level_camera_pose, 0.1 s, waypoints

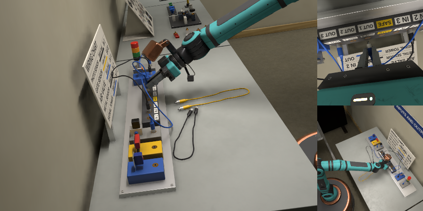R -109 542 1097, -84 51 -17, 19 -1 -98, 12. Camera 627, -7 50 86, 99 14 0
R473635524416551483519499402012

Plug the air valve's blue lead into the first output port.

R473637524416551482519498402000
